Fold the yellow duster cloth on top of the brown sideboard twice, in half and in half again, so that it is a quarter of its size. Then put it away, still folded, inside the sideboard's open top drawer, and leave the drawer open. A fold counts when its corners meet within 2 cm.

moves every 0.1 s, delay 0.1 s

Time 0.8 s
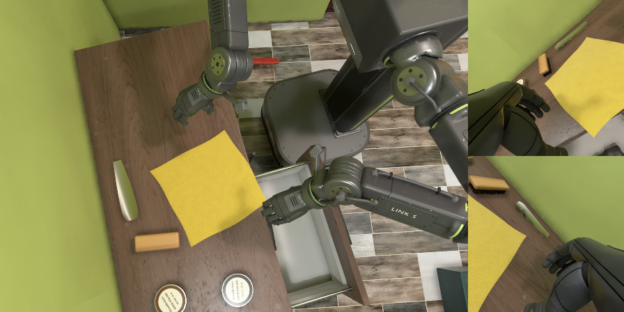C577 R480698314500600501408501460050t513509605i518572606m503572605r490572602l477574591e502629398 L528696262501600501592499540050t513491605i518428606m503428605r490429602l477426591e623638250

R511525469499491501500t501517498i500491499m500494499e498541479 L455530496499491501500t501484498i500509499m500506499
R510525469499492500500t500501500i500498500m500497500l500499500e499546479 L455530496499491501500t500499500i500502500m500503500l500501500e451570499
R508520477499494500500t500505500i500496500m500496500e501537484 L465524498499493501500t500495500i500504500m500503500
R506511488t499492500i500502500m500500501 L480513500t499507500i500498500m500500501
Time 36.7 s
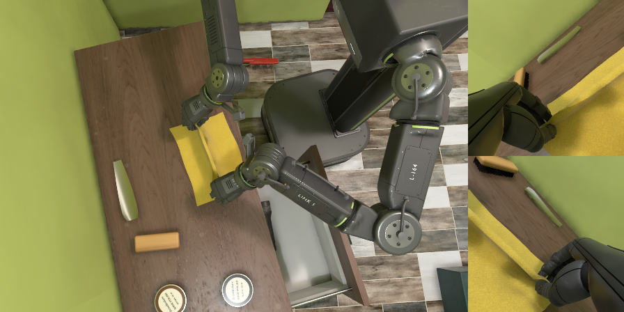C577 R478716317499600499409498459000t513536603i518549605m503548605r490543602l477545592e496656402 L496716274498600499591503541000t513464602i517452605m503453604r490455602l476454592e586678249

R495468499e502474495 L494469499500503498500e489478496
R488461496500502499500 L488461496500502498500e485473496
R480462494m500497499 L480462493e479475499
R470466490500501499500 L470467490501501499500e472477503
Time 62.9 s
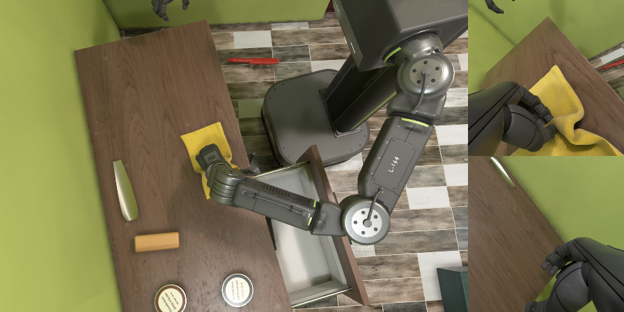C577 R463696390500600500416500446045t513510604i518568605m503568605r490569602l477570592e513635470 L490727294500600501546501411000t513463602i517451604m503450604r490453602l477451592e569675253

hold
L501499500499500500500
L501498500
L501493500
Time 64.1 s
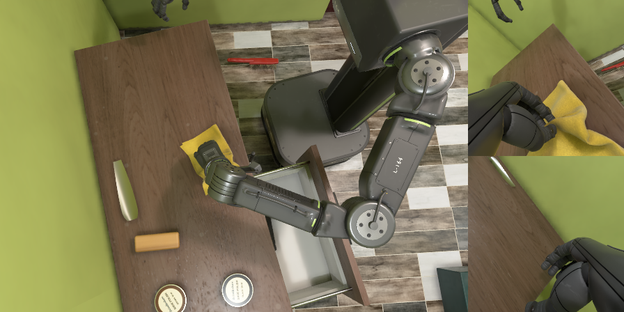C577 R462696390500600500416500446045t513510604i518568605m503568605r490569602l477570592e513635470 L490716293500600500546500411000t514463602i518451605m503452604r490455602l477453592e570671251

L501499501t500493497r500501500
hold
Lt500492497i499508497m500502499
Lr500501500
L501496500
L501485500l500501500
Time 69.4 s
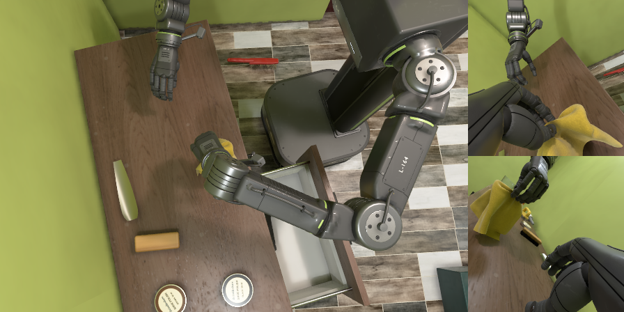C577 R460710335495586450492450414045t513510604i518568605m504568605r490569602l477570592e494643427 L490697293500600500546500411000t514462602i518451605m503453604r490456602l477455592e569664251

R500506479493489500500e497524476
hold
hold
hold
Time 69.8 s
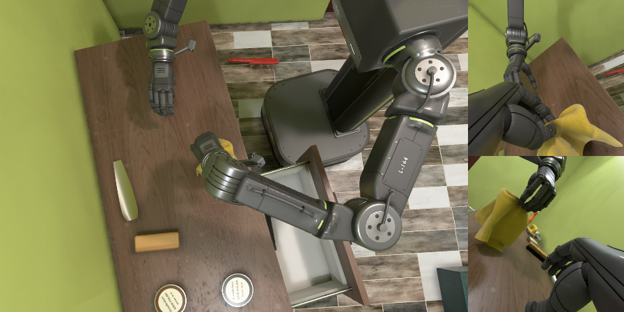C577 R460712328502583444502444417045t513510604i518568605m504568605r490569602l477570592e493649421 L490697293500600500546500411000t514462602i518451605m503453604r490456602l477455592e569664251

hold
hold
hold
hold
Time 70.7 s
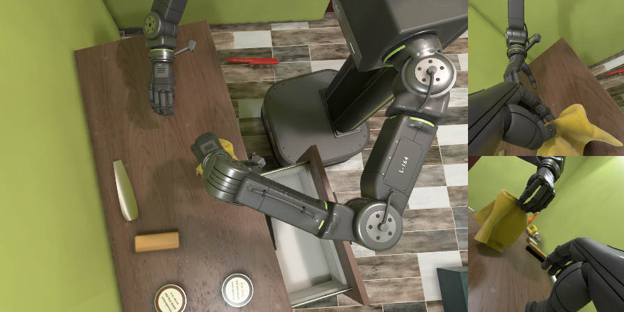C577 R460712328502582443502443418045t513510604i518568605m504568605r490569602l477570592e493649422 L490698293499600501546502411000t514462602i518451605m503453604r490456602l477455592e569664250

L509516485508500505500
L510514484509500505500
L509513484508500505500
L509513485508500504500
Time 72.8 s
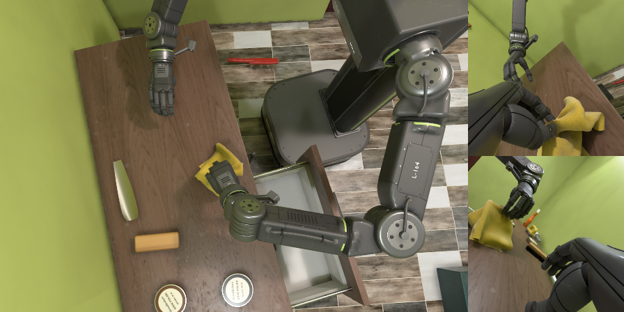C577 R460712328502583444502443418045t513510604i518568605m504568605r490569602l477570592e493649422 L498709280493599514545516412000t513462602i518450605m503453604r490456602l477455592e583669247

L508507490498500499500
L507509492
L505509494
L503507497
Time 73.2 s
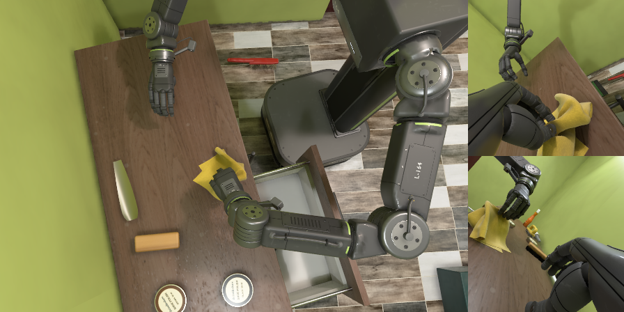C577 R460712328502583444502444418045t513510604i518568605m504568605r490569602l477570592e493649422 L500712277493599513546514412000t513462602i518450605m503453604r490456602l477455592e585669247

hold
hold
hold
R506499495504506501500t500504500i500497500m500498500r500497500l500499500
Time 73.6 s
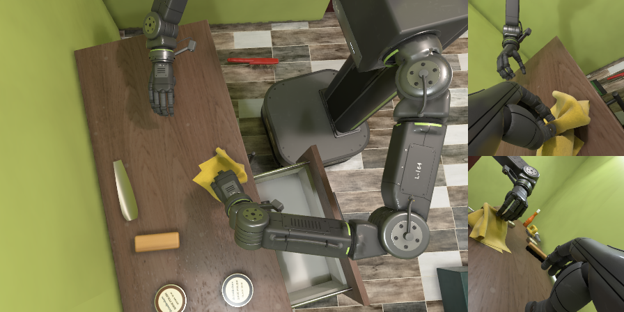C577 R460712328502583444502444418045t513510604i518568605m504568605r490569602l477570592e493649422 L500714276494599513546514412000t513462602i518451605m503453604r490456602l477455592e585670247

R511499490507512501500t500509500i500491500m500492500r500492500l500493500 L501499501501500501500
R515499486510515500500t500503500i500496500m500497500r500494500l500495500
R517499485511516499500t500506499i500498500r500495500l500495499 L501499501502499501500
R517500483511516498500t500501500i500499500m500499500l500500499 L501499501502499501500
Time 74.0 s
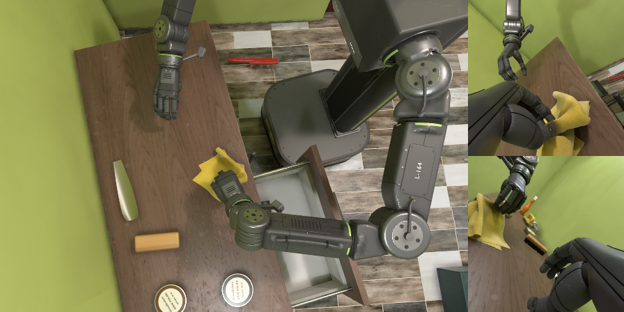C577 R463712324494587451491451413034t513516604i518562605m504563605r490562602l477564592e493647423 L500714276493599514546516412000t513462602i518450605m503453604r490456602l477455592e585670247

R518501483511516498500t500503500i500496500m500496500r500495500l500496500 L501499501502500501500
R518502482511516497500t500503500i500496500l500496500 L501499501502500502500
R517502481511516497500t500504500i500496500m500496500 L501499501502500502500
R517502479510516496500t500499500i499500500m500501500 L501499501502500501500
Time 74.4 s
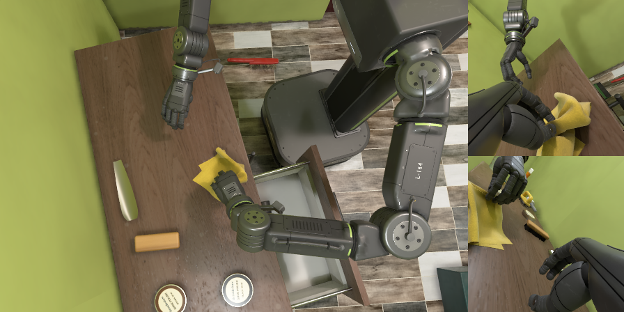C577 R469713318489593466472464411028t513519604i518559605m504560605r490557602l477560592e493653423 L500714276491598517546519413000t513462602i518450605m503453604r490456602l477455592e586670247

R518503478510516496500t500505499i500497499m500499500 L501499500502500501500
R519504476510516496500t500501500i500499500m500499500 L501499501503500501500
R519506475510515495500t500502500m500499500 L501499501503500501500
R520507473510515495500t500507499i500497500m500498500 L501500501503500501500
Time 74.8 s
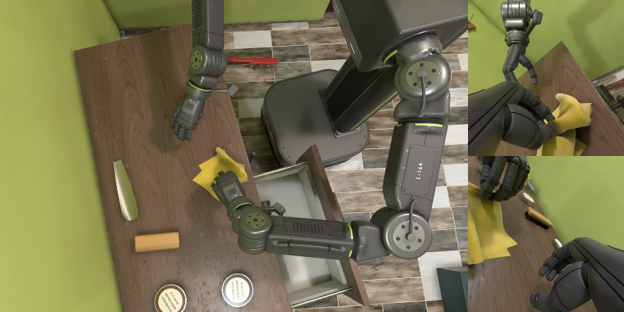C577 R475715310489597480453477415023t513522604i518557605m504559605r490557602l477559591e494657413 L500714276490598520545522414000t513462602i518450605m503453604r490456602l477455592e587671247

R520507472510515494500t500500501i500499500 L501500501502500502500
R519508473508513495500t500501500i500499500m500499500 L501499501502500502500
R516508476507511495500t500497501i500501501m500499501e515510461
R514510479505509496500i500501500e514518469 L501499501502500501500
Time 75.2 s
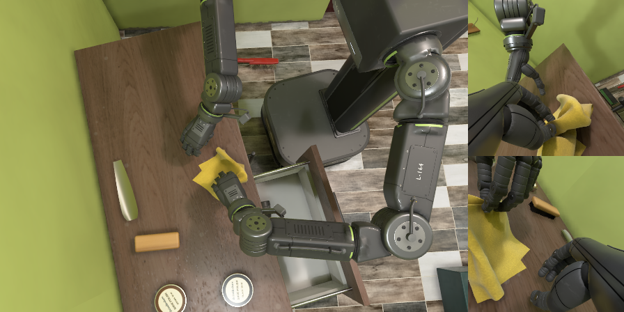C577 R481718300494600493437491423020t513524604i518555605m504558605r490557602l477559591e497657397 L500714276488597523545526414000t513462602i518450605m503453604r490456602l477455592e587671247

R512512481504507497500i500501500m500499500e515523472 Le499500500
R512514482503506497500t500499500e516527473 L500500501502500501500
R511512483503506497500e517523476
R508509489e513517483 L501499501
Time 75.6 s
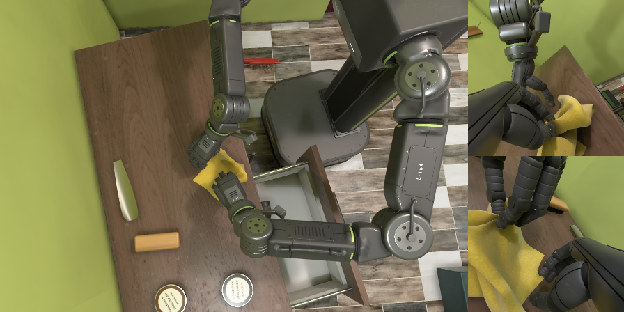C577 R486722293499600499430499428022t513522605i518557605m504556605r490557602l477559591e502664387 L500714276487596525545528415000t513462602i518450605m503453604r490456602l477455592e587671246

hold
hold
hold
hold
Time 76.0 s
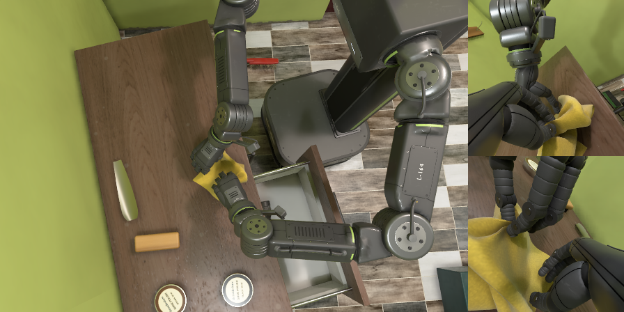C577 R487724291500600500428500430022t513522605i518557605m504556605r490557602l477559591e506668383 L500714276487596525545528415000t513462602i518450605m503453604r490456602l477455592e587671246

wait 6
R501500501
R502502500
R504505498
R503505498
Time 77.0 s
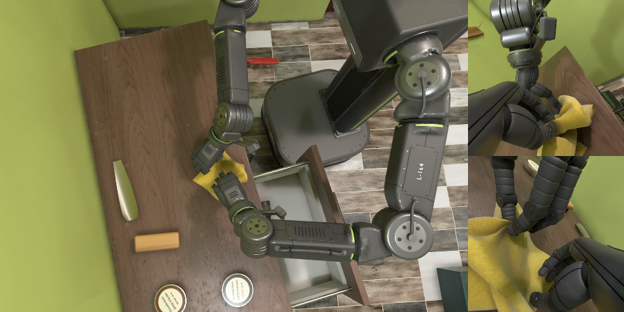C577 R487725290500600500428500430022t513522605i518557605m504556605r490557602l477559591e506669382 L500714276487596525545528415000t513462602i518450605m503453604r490456602l477455592e587671247

R502504500
R501503501
R501503502
hold
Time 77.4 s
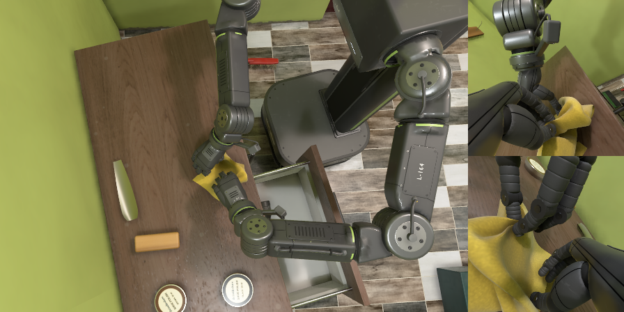C577 R488726290500600500428500430022t513522604i518557605m504556605r490557602l477559591e506669382 L500713276487596525545528415000t513462602i518450605m503453604r490456602l477455592e587671247

R501502501
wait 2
R498502506 L497499506
R495503511500501500500m500501501e496508509 L493498511
R490503520500503500500e493513517 L488498518
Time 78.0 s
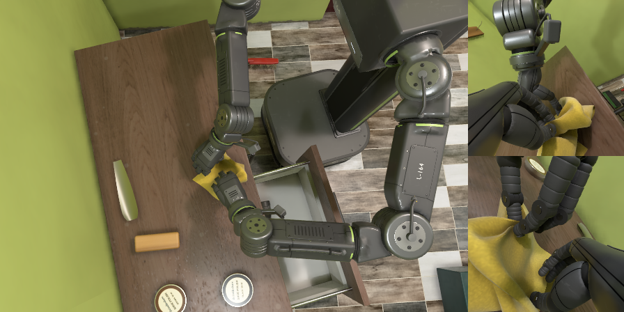C577 R487726291500600500428500430021t513522604i518557605m504556605r490557602l477559591e506669382 L500714277487596525545528415000t513462602i518450605m503453604r490456602l477455592e587671247

R486503526500505500500 L485498523
R484503530500505500500m499501501 L483499526
R484503531500505500500 L482500526
R485503531501505500500t499498501e489497524 L483500525
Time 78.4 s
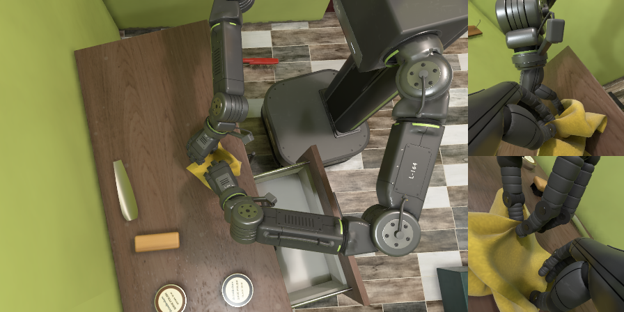C577 R482726300499600499425499434021t514523604i518557605m503556605r490557602l477559591e502672391 L494713285487596525545528415000t513462602i518450605m503453604r490456602l477455592e580673248

R486503530501505499500t498498501e490497523 L483500525
R487503529501505499500e491497522 L485500525
R487503528500505500500t498497500 L486501524500501500500e480503507
R487503528500504500500i500500501 L487501523499501500500
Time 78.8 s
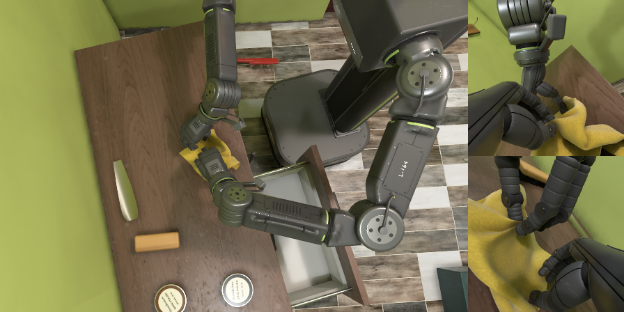C577 R477726309500600500421500439021t514523605i518557605m503556605r490557602l477559591e498670400 L488714294487596525544528415000t513462602i518450605m503453604r490456602l477455592e574675251

R489503526500504500500t497497500 L488501522499502500500
R492503519m500502500 L492501516
Rt498498500
Ri500501500 L500500502499500500500
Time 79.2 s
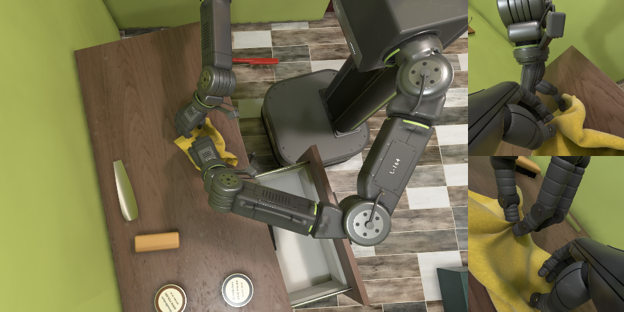C577 R474726316500600499419499442022t512522604i518556606m503557605r490557602l477559591e497670405 L484714300488596524543527414000t513462602i518450605m503453604r490456602l477455592e570675253

L501500500
Rm501501501
Rt500499501i500501500 L500499501500500500500
R499503505 L499500503
R497503511501501500500 L497502508498500499500
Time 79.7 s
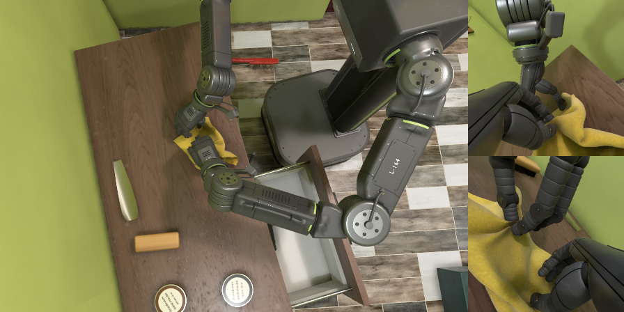C577 R474726316500600499419499442022t512522605i518556606m504557605r490557602l477559591e496670406 L484714300488596524543527414000t513462602i518450605m503453604r490456602l477455592e569675253

R494503517501503500500t500498500i500501500 L494505513496500498500
R492503522 L492506516494501497500
R491503523500503500500m499501501 L492508517493501497500
R492503523500503500500t499498500 L493508515493501497500
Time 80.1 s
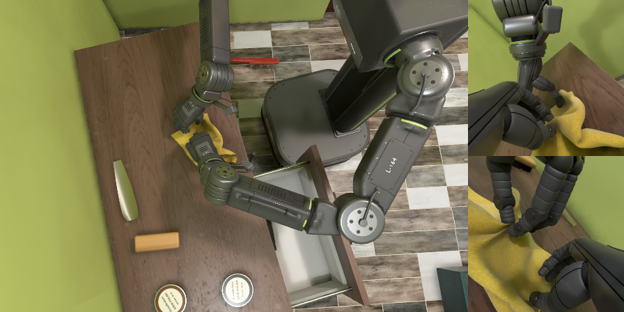C577 R472726320500600500417500444022t513522605i518557605m504557605r490557602l477559591e496670409 L483716303490597520543523413000t513462602i518450605m503453604r490456602l477455592e566676254

R493503521501504500500 L494509514493501497500
R493503520501504499500m499501500 L494510513493501497500
R494503519500503499500 L494511513493501497500
R494503520500503500500 L494512513494501497500
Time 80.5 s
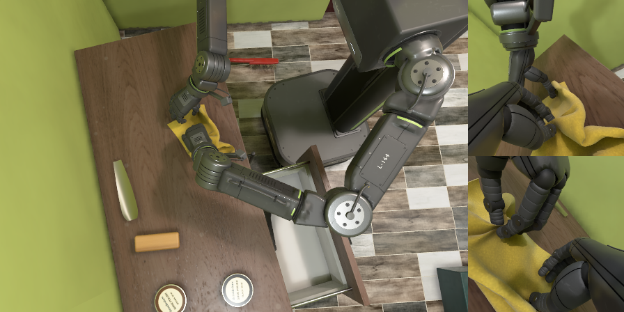C577 R469726328500600500415500447022t513522604i518557605m503556605r490557602l477559591e495669416 L480720308495599511543512410000t513462602i518450605m503453604r490456602l477455592e559675258

R495503518500503500500i500501500m500501501 L495511511494501497500
Rt498499501 L497507507
hold
R500503503 Lm501502500
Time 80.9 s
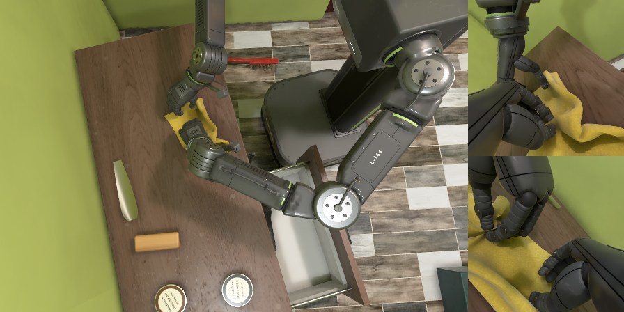C577 R468726332500600500414499450022t513522604i518557605m503556605r490557602l477559591e494669419 L479724311498600505542506409000t513462602i518450605m503453604r490456602l477455592e556676260

Rt498498500
hold
Rt497498500
Rt497498500m501501501
L500500501
Rm500501500
Ri499500500 L500500500
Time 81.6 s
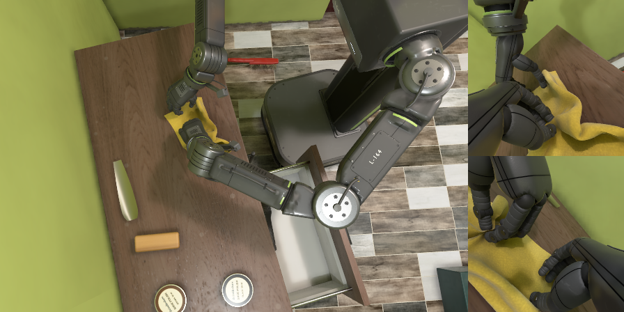C577 R468726333500600500413500450022t513522605i518557605m504556605r490557602l477559591e494669419 L478724311498600505542505409000t513462602i518451605m504453605r490456602l477455592e556676261

R500503502
Rt498498500
hold
Lm500502499
Ri501500500m500502501 Lt501496498i499506498m500500499r500498500l500498500
Lt500506501i500499500m500494500r500492500l500495500
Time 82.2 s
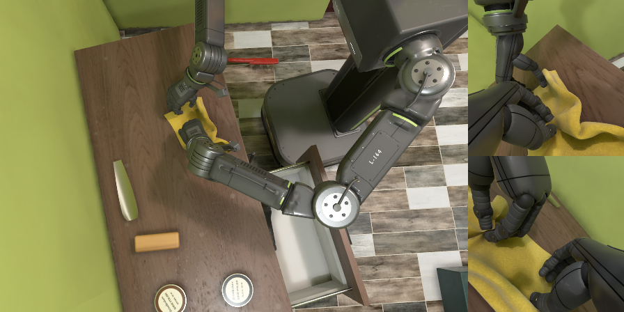C577 R468726332500600500413500450022t512522604i517557605m503557605r490557602l477559591e494669419 L478724311498600505542505409000t513462602i518450605m504453605r490456602l477455592e556676261

Lt499516502i500492500m500489501r500489500l500487500
Lt499518502i500490500m500488501r500487500l499487500
Lr500492500l500490500
Lr500494500l501495499
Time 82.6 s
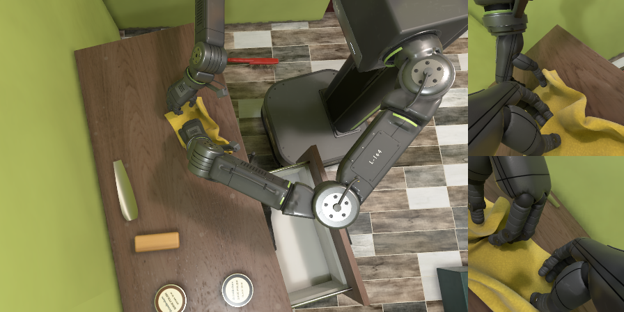C577 R468726333500600500413500450022t512522604i518557605m504557605r490557602l477559591e494669419 L478724311498600505542505409023t512478604i518443605m504442605r490444602l476442592e556676261

hold
Lt501500500r500499500
L501492501499500500500t500504500i500496500m500497500r500496500l500496500e498493499
Rt499499500 L501481500498500500500
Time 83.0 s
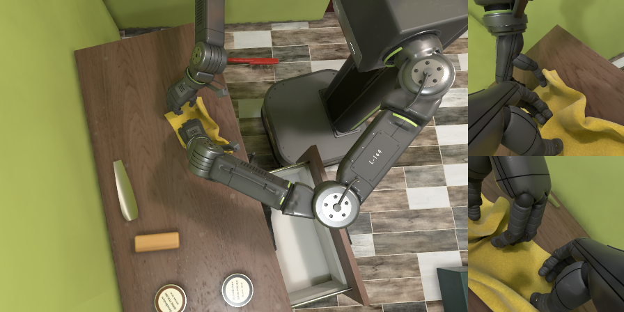C577 R468726333500600500413500450022t512522604i518556605m504557605r490557602l477559591e494669419 L478724311498600505542505409030t513482604i518440605m504439605r490439602l477438591e555675260

L501471497t500503500
Ri500500501 L503467493
L507468482499499499500
L512470468499497499500
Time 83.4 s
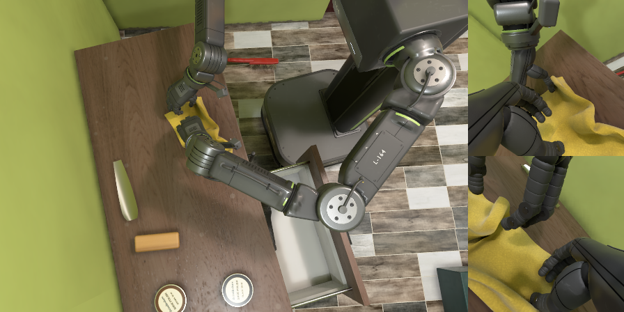C577 R468726333500600500413500450022t512522604i518556606m504557605r490557602l477559591e494669420 L479713308498600503542503409035t512484604i518437605m504437605r490436602l477435592e557670258

L516475457500495500500
Rt500499501 L519481451500494500500e529489482
Rm500501501 L520487448501494500500e531490483
Rt500500501 L520491447501494500500
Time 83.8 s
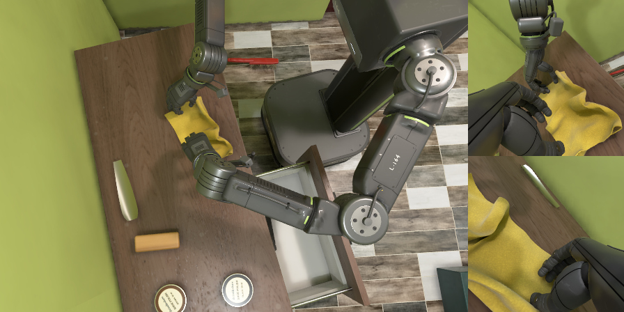C577 R468726333499600500413499450022t512522605i518556606m503557605r490557602l477559591e494669420 L485706293498600503547503412035t512484604i518437605m504437605r490436602l477435592e564667253

L521494447501494500500
L521497448501494500500
Rt501499500i500501499 L516498461500495500500
L509499479
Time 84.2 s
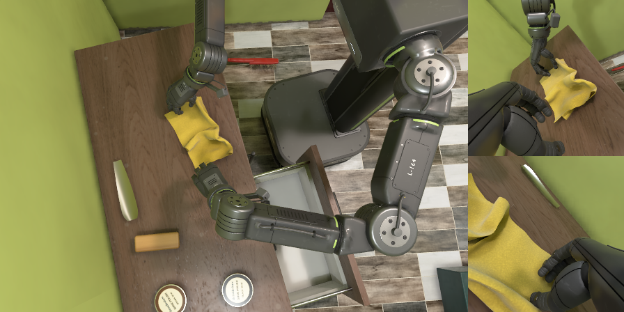C577 R468726333500600500413500450022t512522605i518556606m504557606r490557602l477559591e494669420 L493704273497600504554505416035t512484604i518437605m504437605r490436602l477435592e578665247

hold
Rt501499500m499501501
hold
hold
Rt501499500m500502501 L495502504504501502500
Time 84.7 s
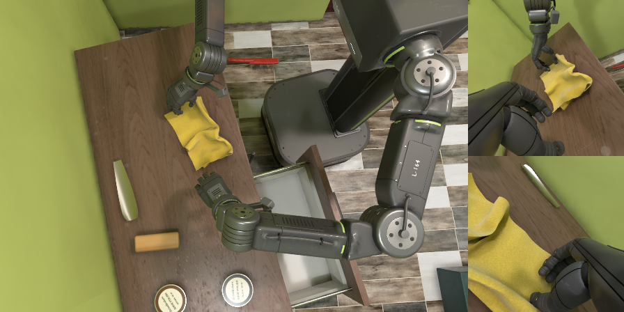C577 R468726333500600500413500450022t512522605i518557605m503556605r490557602l477559591e494669420 L493704271497600504555505417035t512484604i518437605m504437605r490436602l477435592e579664247

L489506509510503506500
L484512513515504509500
L482515516516505510500
Rt501500500 L481519519517505510500
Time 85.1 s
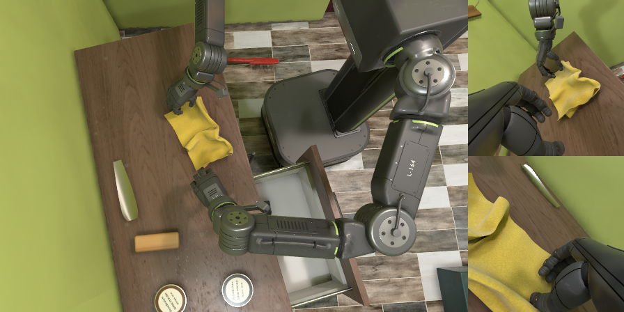C577 R467726333500600500413500450022t512522604i518557605m503556605r490557602l477559591e494669420 L489707274490598516551519416035t512484604i518437605m504437605r490436602l477435592e577667248

L480523522517505510500
L480528524514504508500e480525515
L482531524510503506500e480522516
Rt502500500 L486529521
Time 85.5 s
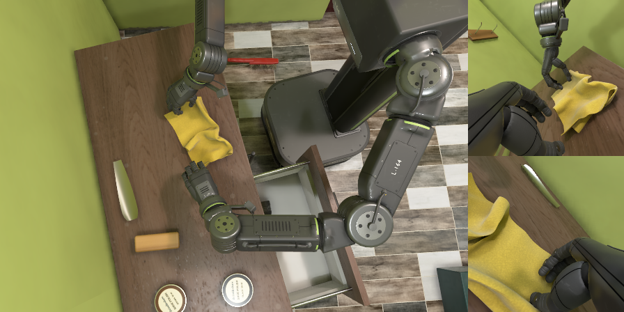C577 R467726333499600500413500450022t512522604i518557605m503556605r490557602l477559591e494669420 L481715282482592536543540419035t512484604i518437605m504437605r490436602l477435592e571676252

L491524517
L494516513
Ri500500501 L495509512
L495504511
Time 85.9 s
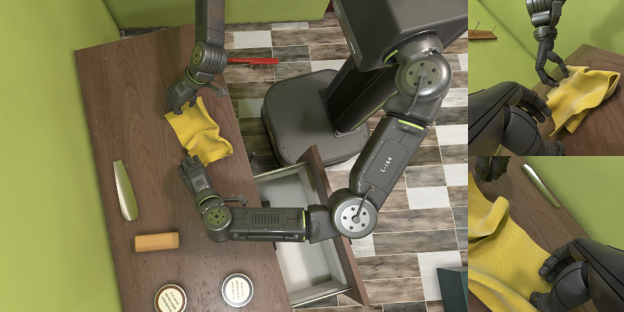C577 R467726333499600500413500450022t513522604i518557605m503556605r490557602l477559591e494669420 L478723288480590539541543420035t512484604i518437605m504437605r490436602l477435592e566681256

Rt501500500m500502500 L495501511
L495500511
L495500511
L497500508
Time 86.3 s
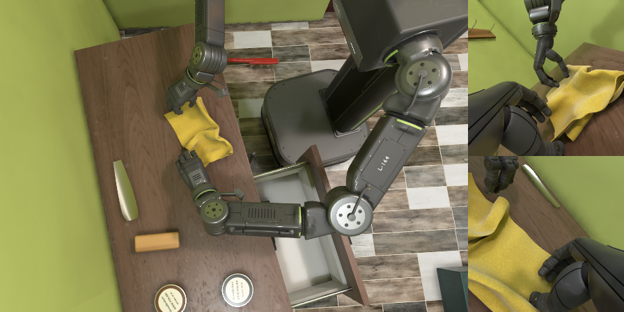C577 R468726333499600500413499450022t513522604i518557606m503557605r490557602l477559591e494669420 L476724292480590538542543420035t512484604i518437605m504437605r490436602l477435592e565682258

L498500505
hold
Rt500500501
Rm501501501
Lt500499500i500501500m500501500r500502500l500502500
Rt500499500 L502499501t500498500r500505500l500504500
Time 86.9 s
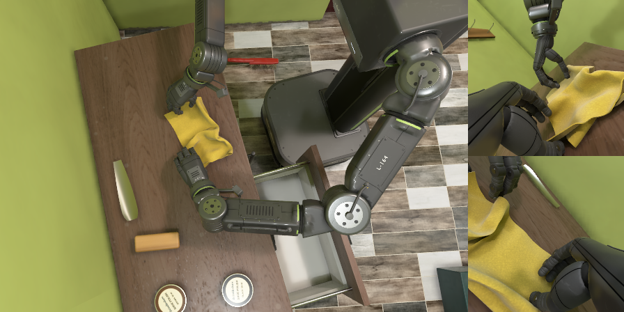C577 R468726333500600500413500450022t513522605i518557606m504557605r490557602l477559591e494669420 L475724293480590538542543420035t513484604i518437605m504437605r490436602l477435592e564683258

Ri499500500 L503499500501499500500t500493500i500503500r500506500l500505500
Ri499500499 L504498500t501489498i500505499m500503499
Rm499501501 L504498500t501487497i500507499m500504499r500503500l500503500
L503499500t500500501i500502500m500503500r500503500l500503500
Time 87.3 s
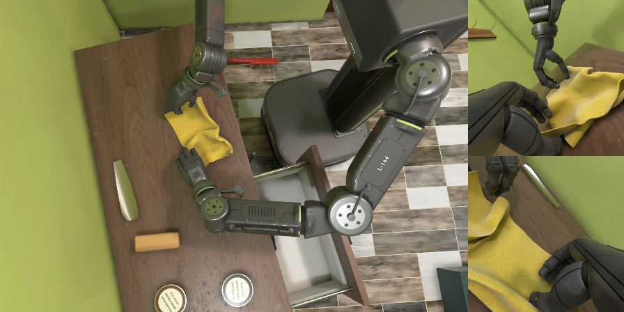C577 R467726333500600500413500450022t513522605i517556605m504557605r490557602l477559591e494669420 L476724293480590539542544421023t513476603i518441605m504439605r490442602l477440592e565683258

Rt499499500 L503500499t499502502i500502501m500503501r500503500l500503500
Ri501500501 L502501498t499502502i500502501m500503501r500504500l500504500
L502501498t500497500i500503500m500504500r500504500l500504500
L502501498t500495500i500505500m500505500r500506500l500505500
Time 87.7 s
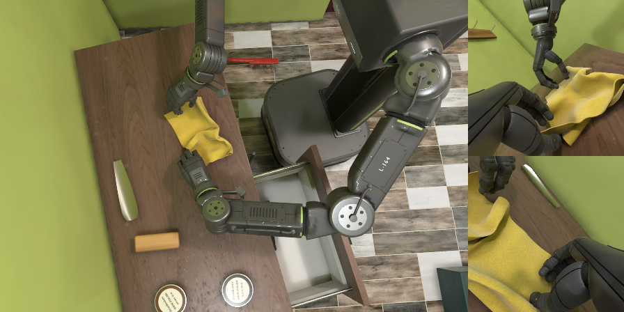C577 R468726333500600500413500450022t513522604i517557605m503557605r490557602l477559591e494669419 L477724292480590539542544421019t513475605i518444605m504443605r490446602l477444592e566683257

L502501498t500495500i500505500m500505500r500506500l500505500
L502501498t500496500i500504500m500505500r500506500l500505500
L502501498t500495500i500505500m500505500r500506500l500505500
Lt500495500i500505500m500505500r500506500l500505500
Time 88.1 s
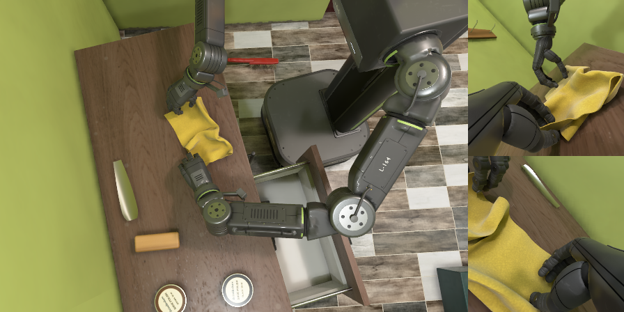C577 R468726333499600500413499450022t513522605i518556606m503557605r490557602l477559591e494669420 L477725291480590539542544421008t513470605i518450605m504450605r490453603l477451592e566683257

Ri500501500 Lt500495500i500505500m500505500r500506499l500505500
Rm500501500 L501500500t500495500i500505500m500505500r500506499l500505500
Lt500495500i500505500m500505500l501505500
Lt500494500i500506499m500505500r500502500l501504500
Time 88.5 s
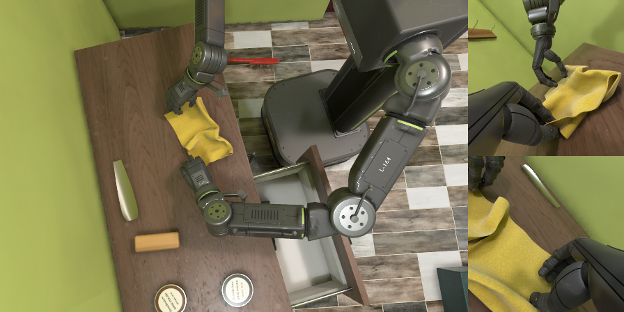C577 R468726333500600500413500450022t513522604i518556605m503557605r490557602l477559591e494669420 L478725291480590539542544421000t513465605i518454606m504456606r489461602l476457592e566683257

Lt500494499i500508498m500506500
Lt500492497i499506498m500502498
Lt501484495i499510496m500505497
Lt502478492i498512495m500506496
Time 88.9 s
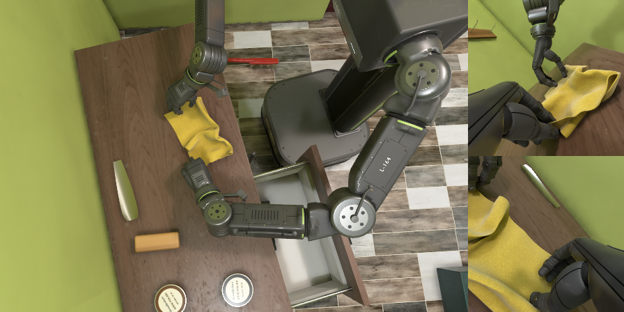C577 R468726333500600500413500450022t513522604i518557605m503557605r490557602l477559591e494669420 L478725290480590539542544421000t513465606i518456606m503458606r489462602l477460592e566683257

Li498513495
L502497499499500501500m501505498
Ri500501500 L504494495
L506492491
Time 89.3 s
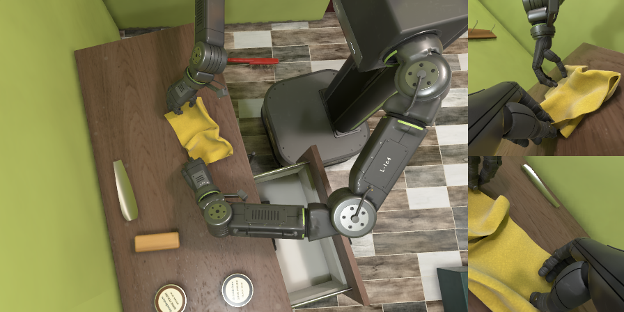C577 R468726333500600500413500450022t513522604i518557605m503557605r490557602l477559591e494669420 L478724290480590539542544420000t511464605i515455606m503460605r489462602l477460592e567683257

L508492488
L510493486500501500500
Rm500500501 L511495485
L508496489
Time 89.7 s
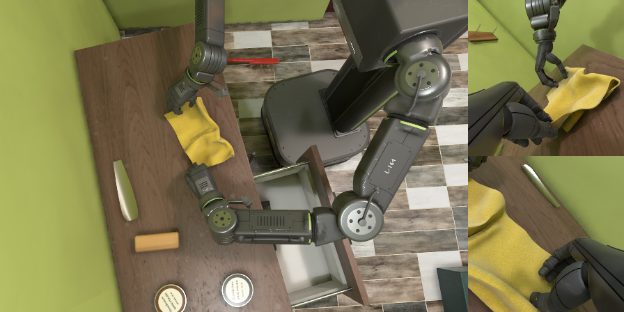C577 R468726333500600500413500450022t513522604i517557605m503557605r490557602l477559591e494669420 L481722285479590538541544420000t512465606i515456606m504460606r489462602l477460592e569682255

hold
Ri501500500
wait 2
R499496502
R497490501t500497500i500504500m500504501r500503500l500503500
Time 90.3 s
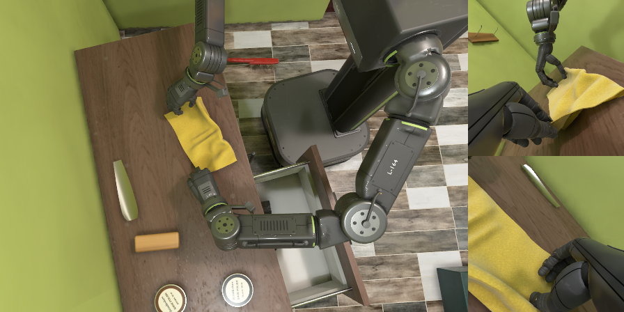C577 R467726333500600500413500450022t513522604i518556605m503557605r490557602l477559591e494669420 L482721283479590539541544420000t512465606i515456606m504460606r489462602l477460592e571681254

R488489496500498499500t500493500i499506500m500507500r500506500l500505500
R481493492500495500500t500495500m500505499
R480501490500495500500
R484506492500495500500
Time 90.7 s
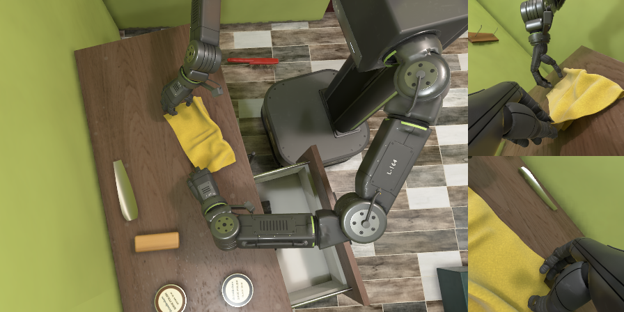C577 R464723331501600500414501448033t512517605i518562605m503562606r490562602l477563592e494667418 L482721283480590539541544420000t512465606i515456606m504460606r489462602l477460592e571681254

R491506496
R496503499 L501499501
hold
hold
